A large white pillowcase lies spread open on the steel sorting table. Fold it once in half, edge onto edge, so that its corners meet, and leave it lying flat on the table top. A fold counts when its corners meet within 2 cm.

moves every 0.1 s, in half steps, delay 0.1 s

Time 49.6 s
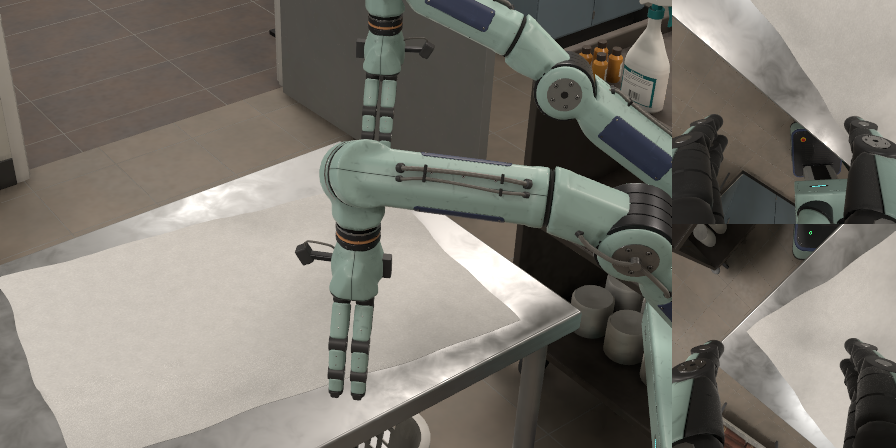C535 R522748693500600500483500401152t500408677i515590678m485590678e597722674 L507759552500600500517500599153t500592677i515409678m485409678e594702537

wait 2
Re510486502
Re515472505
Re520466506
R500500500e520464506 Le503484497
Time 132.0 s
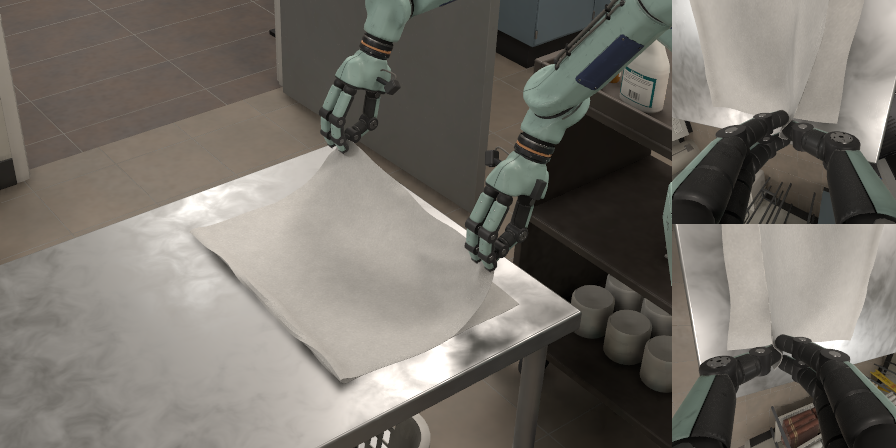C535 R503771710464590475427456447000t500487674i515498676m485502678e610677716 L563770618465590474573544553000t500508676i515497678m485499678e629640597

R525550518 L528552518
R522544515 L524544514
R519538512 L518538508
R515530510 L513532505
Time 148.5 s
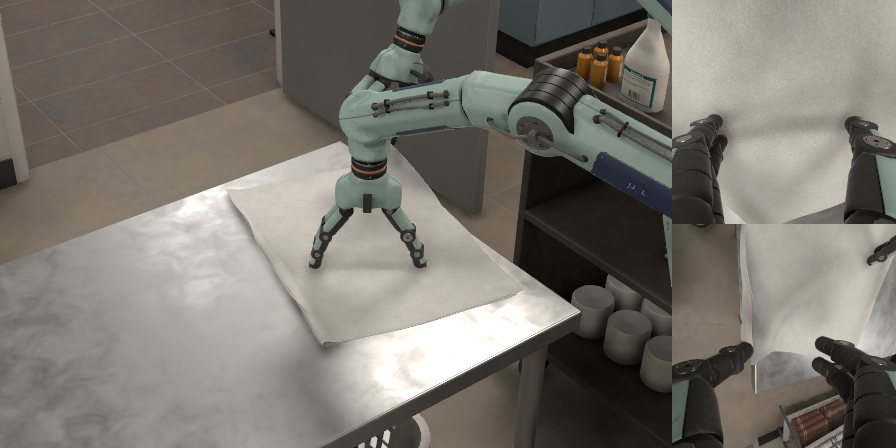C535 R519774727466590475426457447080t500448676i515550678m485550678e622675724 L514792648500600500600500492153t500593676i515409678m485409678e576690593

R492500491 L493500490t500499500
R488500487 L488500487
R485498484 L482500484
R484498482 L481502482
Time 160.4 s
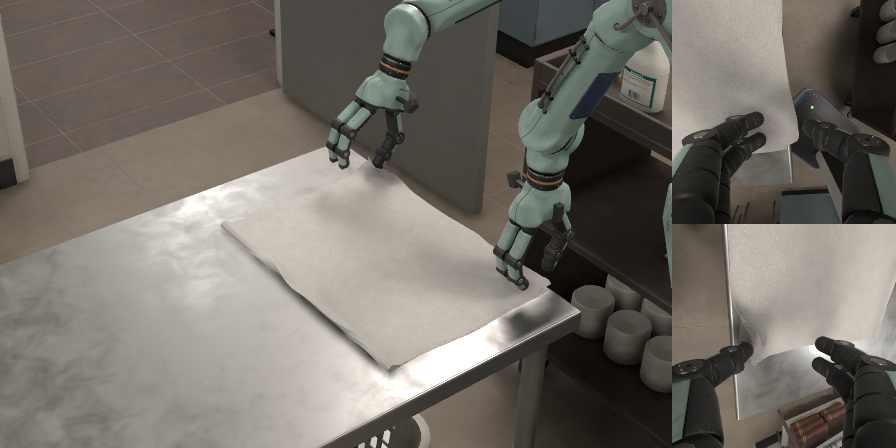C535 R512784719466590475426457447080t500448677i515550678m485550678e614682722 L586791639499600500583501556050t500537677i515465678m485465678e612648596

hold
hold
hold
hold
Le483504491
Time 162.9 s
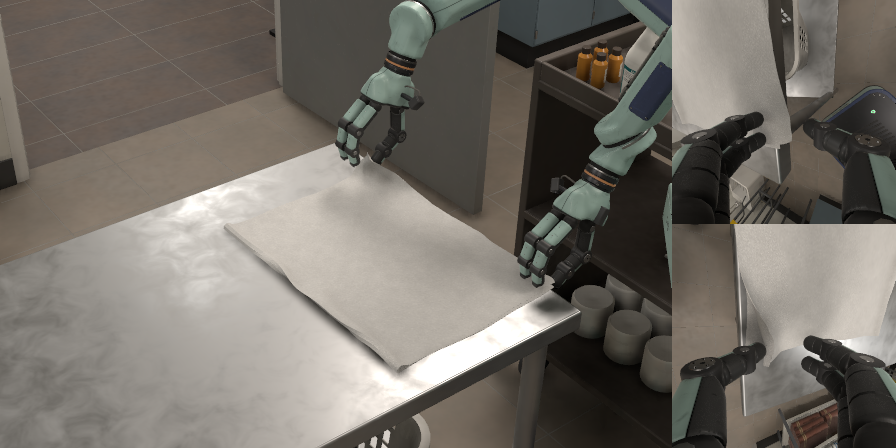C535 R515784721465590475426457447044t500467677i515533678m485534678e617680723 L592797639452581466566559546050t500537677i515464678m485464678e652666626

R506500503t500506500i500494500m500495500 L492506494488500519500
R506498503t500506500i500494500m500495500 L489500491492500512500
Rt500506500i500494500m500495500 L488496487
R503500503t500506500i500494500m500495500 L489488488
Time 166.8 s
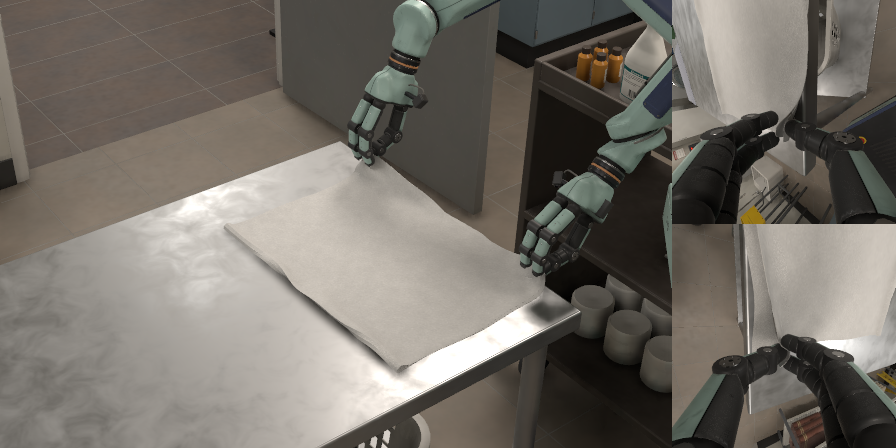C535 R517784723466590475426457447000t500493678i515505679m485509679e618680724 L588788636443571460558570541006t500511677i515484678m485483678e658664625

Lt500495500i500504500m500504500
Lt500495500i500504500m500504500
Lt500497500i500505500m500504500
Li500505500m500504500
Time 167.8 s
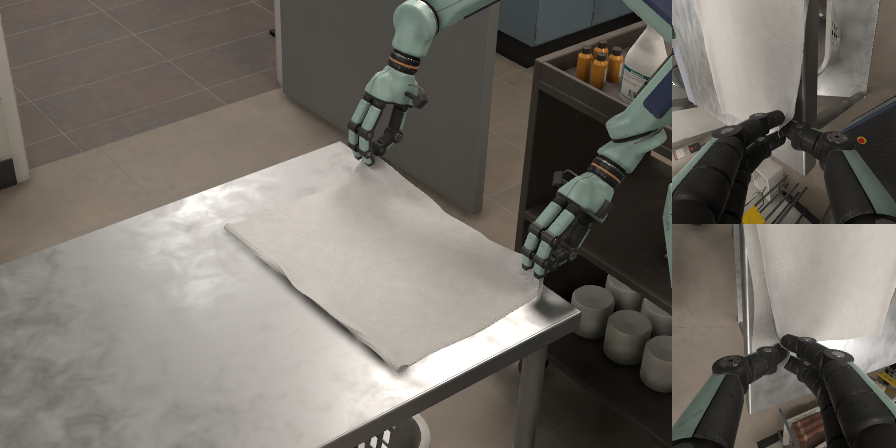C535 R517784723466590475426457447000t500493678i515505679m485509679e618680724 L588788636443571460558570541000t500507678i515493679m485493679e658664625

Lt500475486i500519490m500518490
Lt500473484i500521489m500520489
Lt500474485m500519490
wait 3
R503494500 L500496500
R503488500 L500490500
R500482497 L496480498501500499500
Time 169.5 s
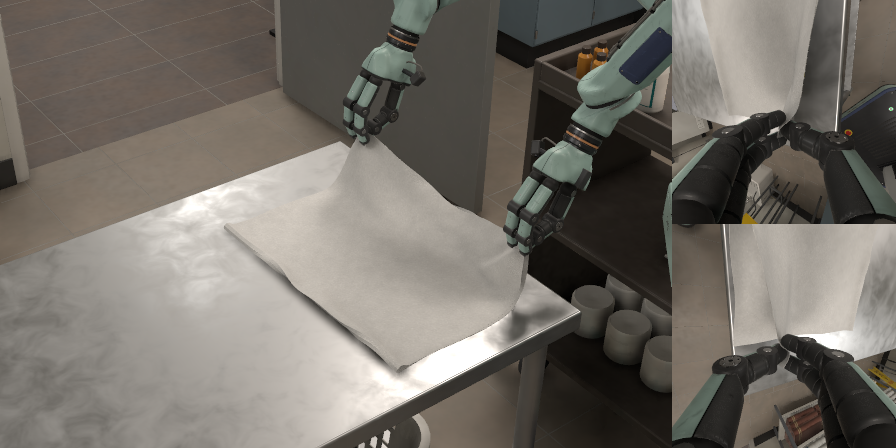C535 R514767718462588473428453449000t500493678i515505679m485509678e621672722 L578769629456585470569553549000t500506677i515494678m485493678e641642603

R495474494 L481468485506500489500
R496486496499500501500 L490482493
hold
hold
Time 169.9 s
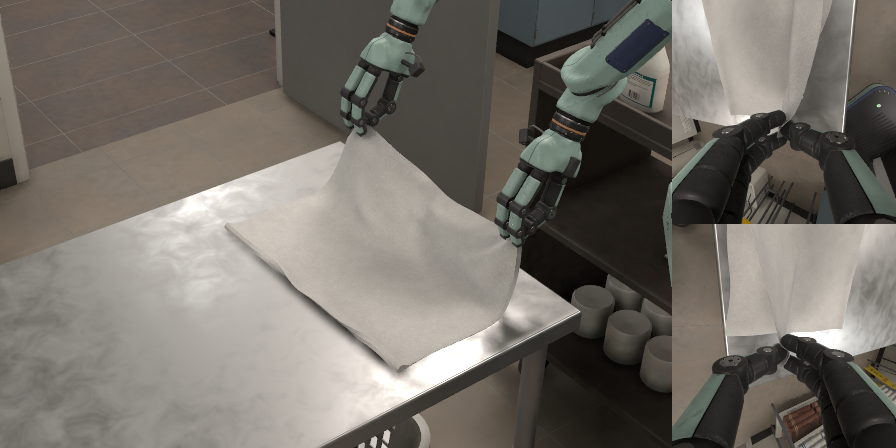C535 R513764717461588472428452450000t500493678i515505679m485509678e622671721 L575764627461588472572548550000t500506677i515494678m485493678e637638597

R501500501
hold
hold
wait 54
R501508501 L510512505497500506500
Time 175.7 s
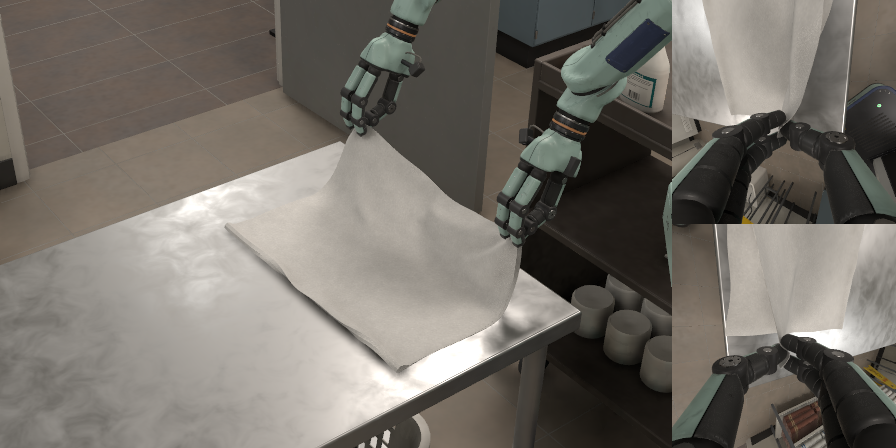C535 R513764718461588472428452450000t500493677i515505679m485509678e622671722 L575764628461588472572548550000t500506677i515494678m485493678e637638597

R506518503 L519526512492500512500
R508528506 L529540520488500519500
R511532506 L532546525485500522500
R510536505 L533552527485500522500
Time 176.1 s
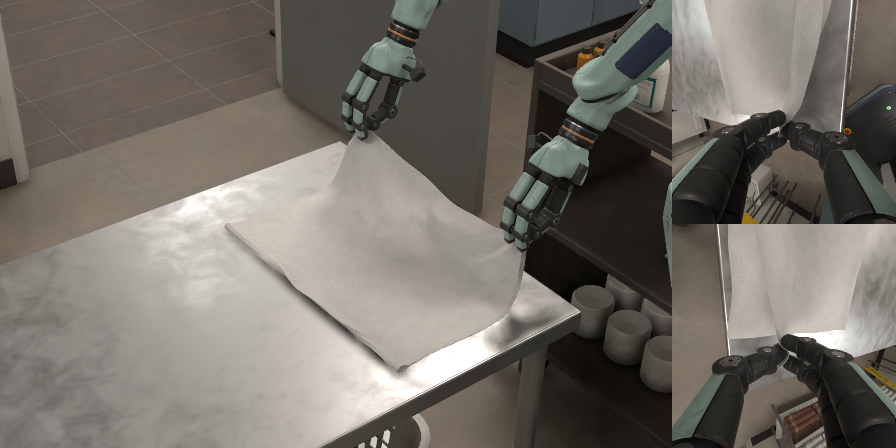C535 R514768718461588472428452450000t500493677i515505679m485509678e622673723 L579771630452581467567558547000t500506677i515494678m485493678e647647610

R507534505 L530552524486500521500
R506530503 L528548518490500515500
R506524503 L522542512494502508500
R506520503 L517536509
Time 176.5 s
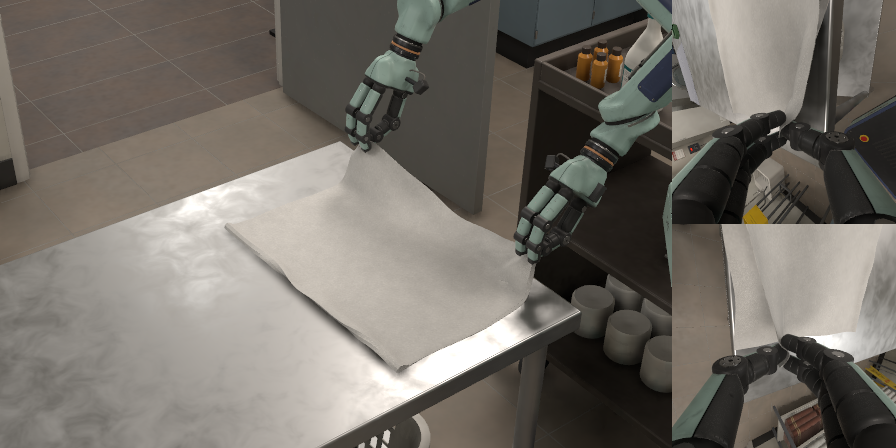C535 R515774719461588472428452450000t500493677i515505679m485509678e622675724 L585780635443572460559570541000t500506677i515494678m485493678e656658621

R504516502 L514532509
R504514502 L511526509
R501510501 L508520506
L506512503
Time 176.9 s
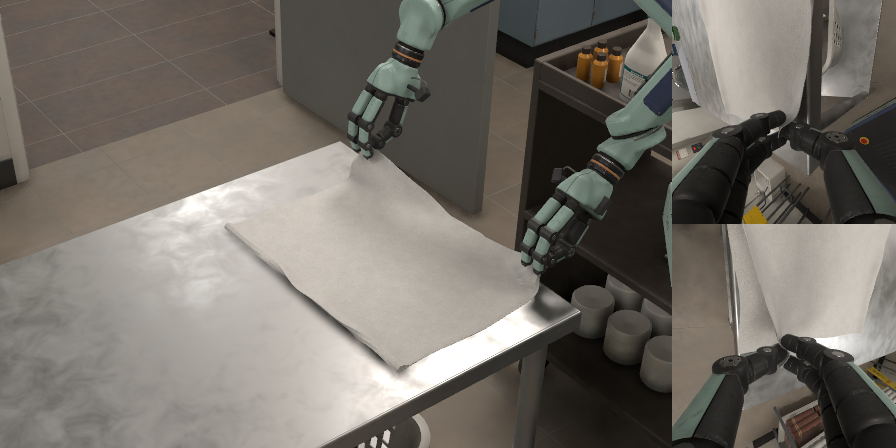C535 R516779720461588472428452450000t500493677i515505679m485509678e622677726 L588787637442571460558571540000t500506677i515494678m485493678e659665626

R500500500 L501504501
hold
hold
hold
hold
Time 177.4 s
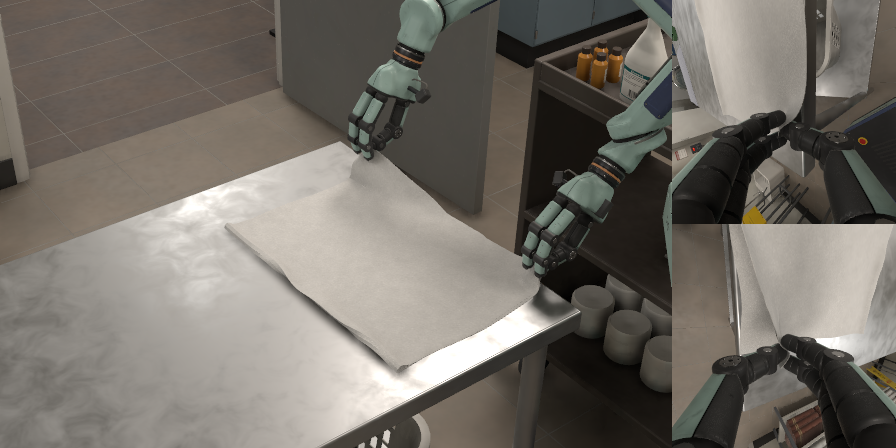C535 R516779720461588472428452450000t500493677i515505679m485509678e622677726 L588788637442571460558571540000t500506677i515494678m485493678e659665626

Lt500478487i500516491m500516492
Lt500497495i500500497m500500497
Lt500519499i500481500m500481500
Lt500527500i500477500m500478500
Lt500528501i500474501m500474501
Lt500518500i500483500m500483500
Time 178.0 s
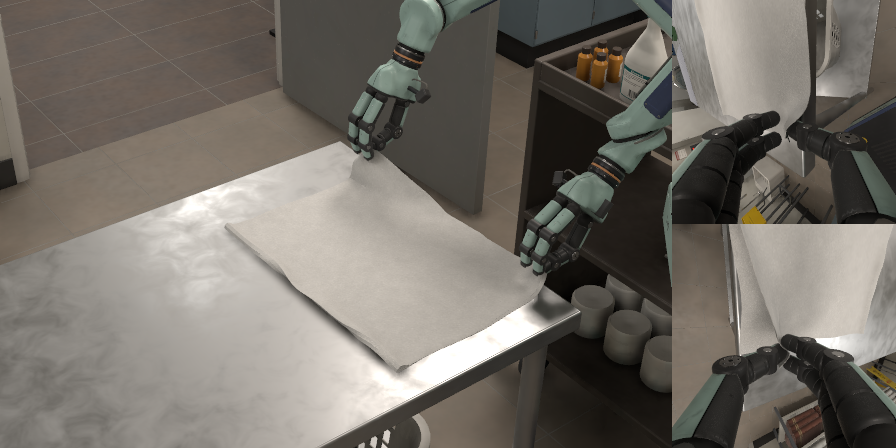C535 R516779720461588472428452450000t500493677i515505679m485509678e622677726 L588788637442571460558571540026t500525676i515477678m485477678e659665626

Lt500508500i500491500m500491500
hold
hold
L501500501
hold
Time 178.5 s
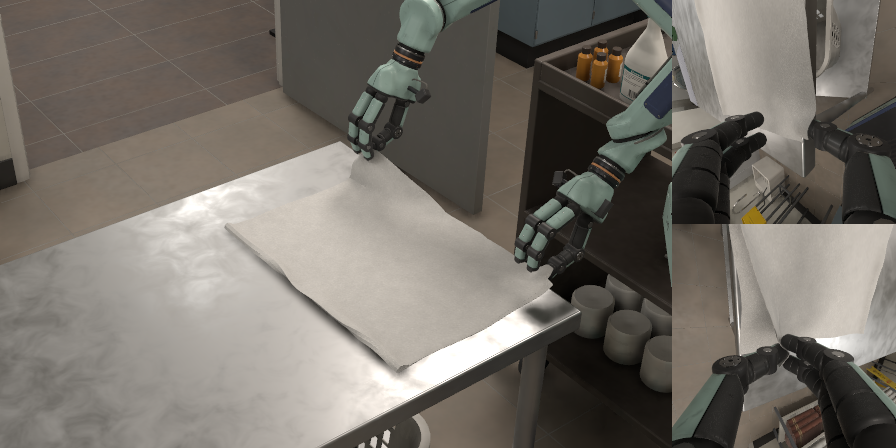C535 R516779720461588472428452450000t500493677i515505679m485509678e622677726 L588788637442571460558571540050t500537676i515465678m485465678e659665626

L501498501
L501498501
L503498503
hold
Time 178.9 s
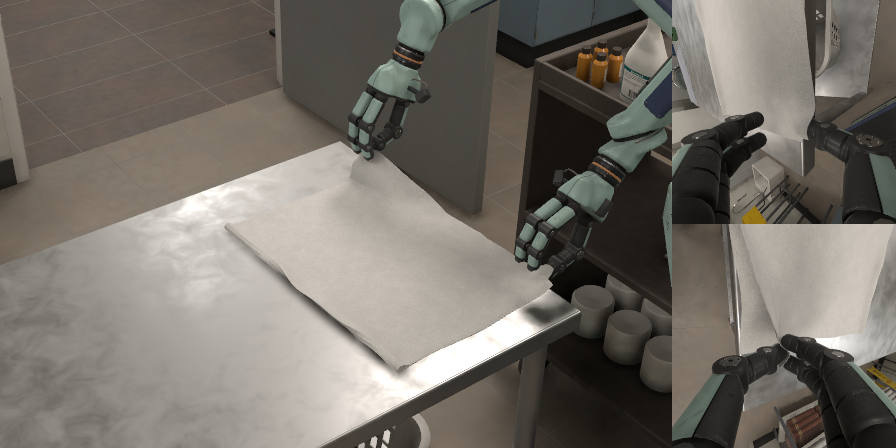C535 R516779720461588472428452450000t500493677i515505679m485509678e622677726 L588788638442571460558571540050t500537676i515465678m485465678e659665626

L501498501
L501498501
hold
hold
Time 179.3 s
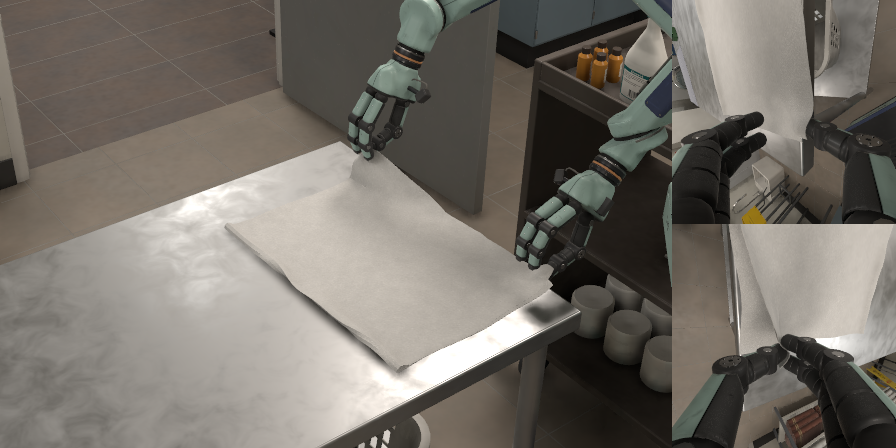C535 R516779720461588472428452450000t500493678i515505679m485509678e622677726 L589788638442571460558571540050t500537676i515465678m485465678e659665626

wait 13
L500496500500498500500
L500492500
L497490500
L494490497
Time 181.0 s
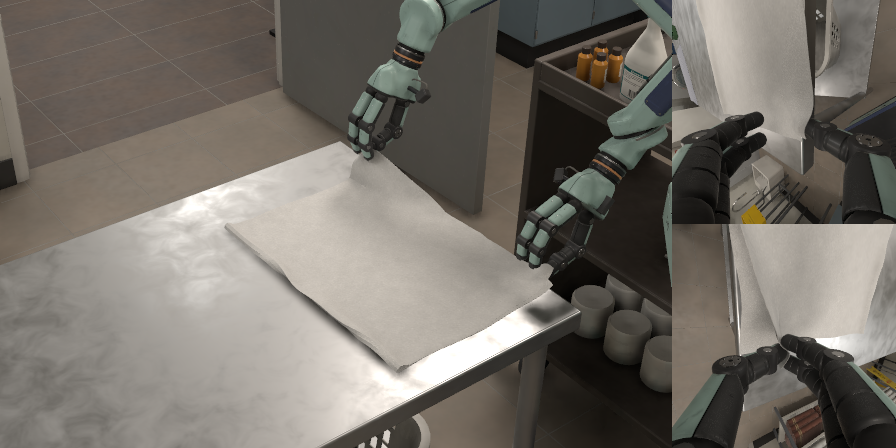C535 R516779720461588472428452450000t500493678i515505679m485509678e622677726 L589787638442571459558571541050t500537676i515465678m485465678e659664625

L490492495
L489494494
L489498494
L492498494
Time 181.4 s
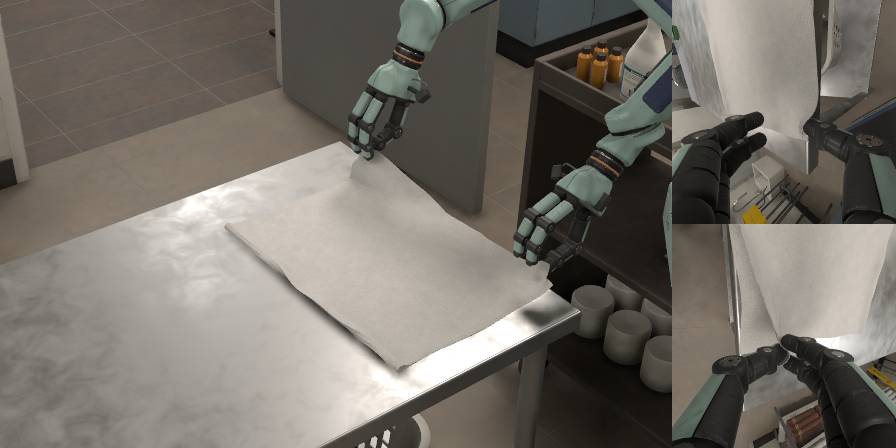C535 R516779720461588472428452450000t500493678i515505679m485509678e622677726 L587785637442571459558571541050t500537676i515465678m485465678e658663625

hold
hold
L500500500
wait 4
Lt500497500i500503500m500503500
Lt500495500i500505500m500504500
hold
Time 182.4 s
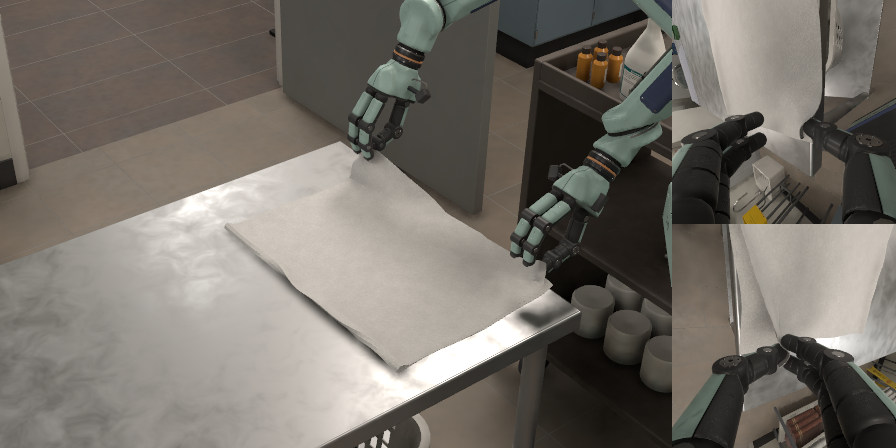C535 R516779720461588472428452450000t500493678i515505679m485509678e622677726 L586785637442571459558571541049t500537676i515465678m485465678e658663625

Lt500495500i500504500m500504500
Lt500496500i500504500m500504500
Lt500496500i500504500m500504500
Lt500496500i500504500m500504500
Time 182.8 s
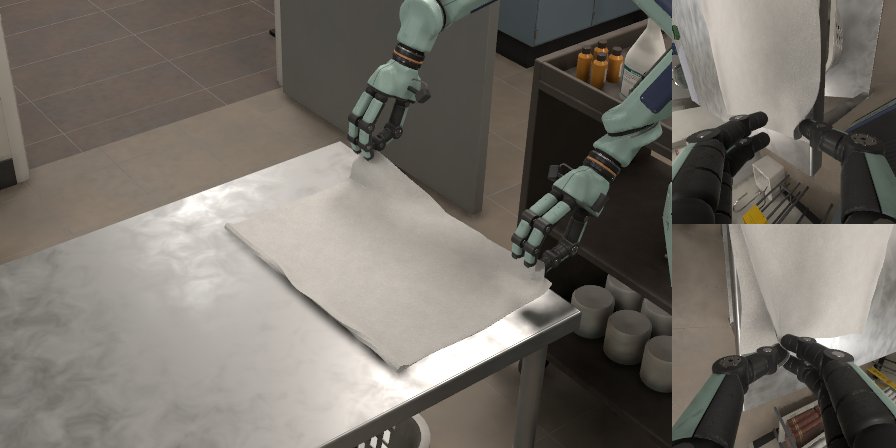C535 R516779720461588472428452450000t500493678i515505679m485509679e622677726 L586785637442571459558571541037t500530676i515471678m485471678e658663625

Lt500496500i500504500m500504500
Lt500496500i500504500m500504500
Lt500496500i500504500m500504500
Lt500496500i500504500m500504500
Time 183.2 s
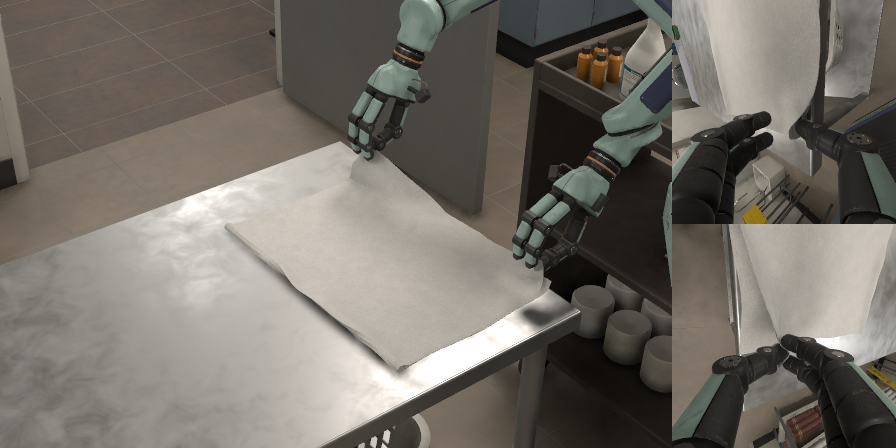C535 R516779720461588472428452450000t500493678i515505679m485509679e622677726 L586785637442571459558571541029t500526676i515475678m485475678e658663625

Lt500496500i500504500m500504500
Lt500496500i500504500m500504500
Lt500496500i500504500m500504500
Lt500496500i500504500m500504500
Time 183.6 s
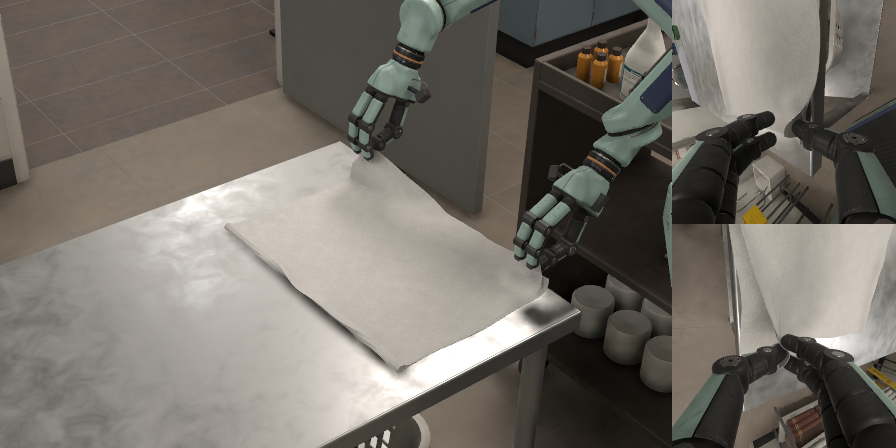C535 R516779720461588472428452450000t500493677i515505679m485509678e622677726 L586785637442571459558571541018t500520676i515480678m485480678e658663625

Lt500496500i500504500m500504500
Lt500496500i500504500m500504500
Lt500496500i500504500m500504500
Lt500496500i500504500m500504500
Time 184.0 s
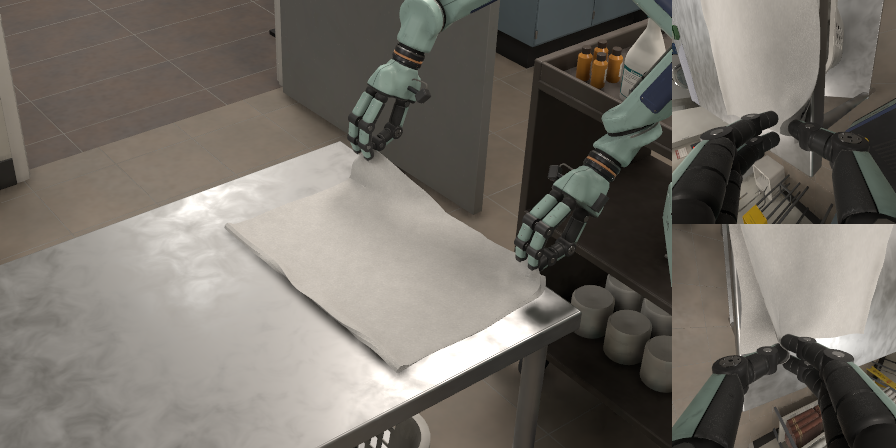C535 R516779720461588472428452450000t500493678i515505679m485509678e622677726 L586785637442571459558571541009t500516676i515485678m485484678e658663625

Lt500496500i500504500m500504500
Lt500496500i500504500m500504500
Lt500496500i500504500m500504500
Lt500496500i500505500m500504500
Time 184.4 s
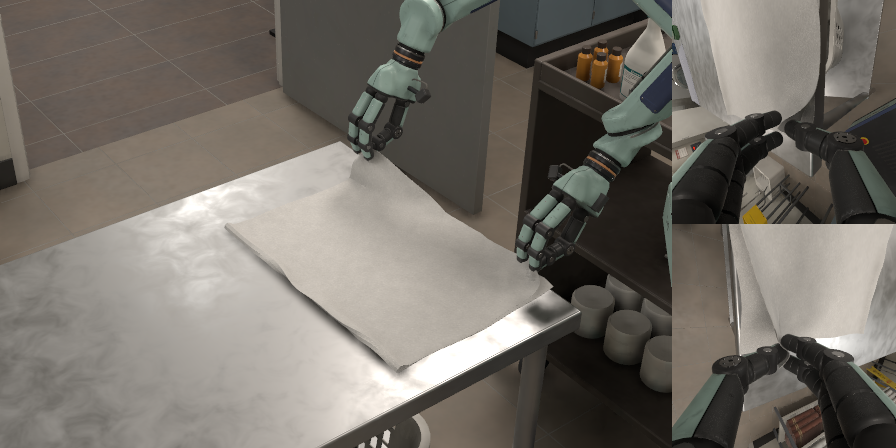C535 R516779720461588472428452450000t500493678i515505679m485509678e622677726 L586785637442571459558571541000t500511676i515489678m485489678e658663625

Lt500496500i500505500m500504500
Lt500496500i500505500m500504500
Lt500496500i500505500m500504500
Lm500504500
Lt500493497i500507497m500504498
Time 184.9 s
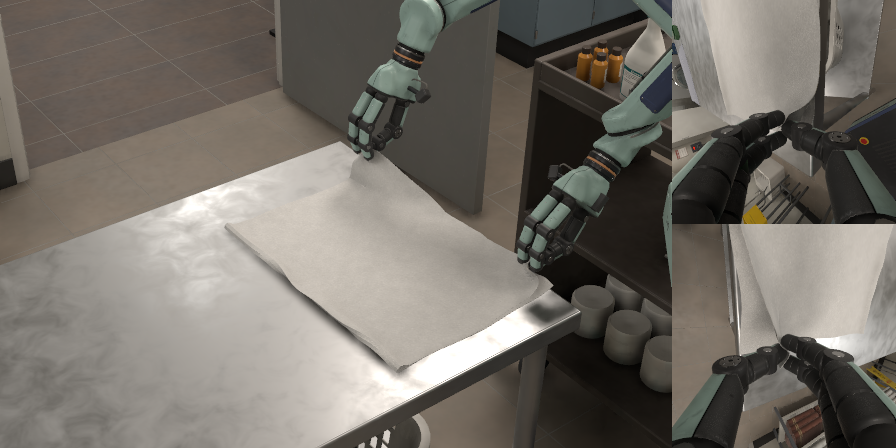C535 R516779720461588472428452450000t500493678i515505679m485509678e622677726 L586785637442571459558571541000t500508678i515493679m485494678e658663625

Lt500483492i500514494m500511495
Lt500475486i500521489m500517491
Lt500475485i500521489m500518491
Lt500476486
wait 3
R500496500 L500496500
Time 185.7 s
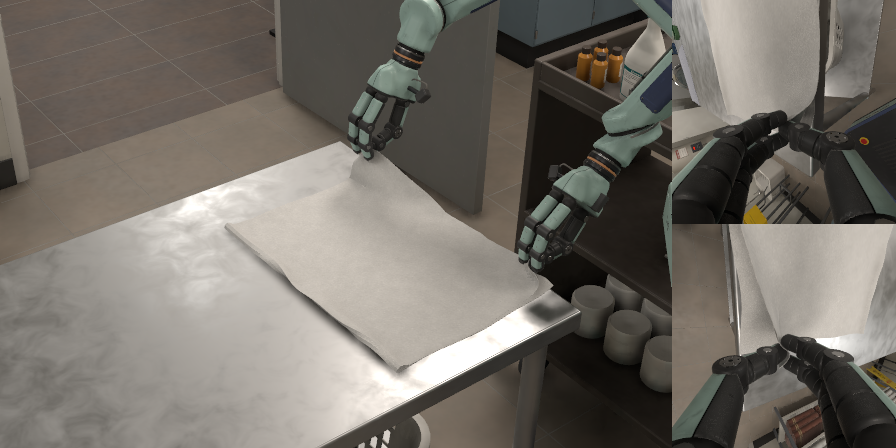C535 R516779720461588472428452450000t500493678i515505679m485509678e622677726 L586785637442571459558571541000t500504676i515495678m485496677e658663625

R500492500 L499490499
R500484497 L495480494503500497500
R497480494499500501500 L488472490506500495500
R495478494 L478462482509498489500
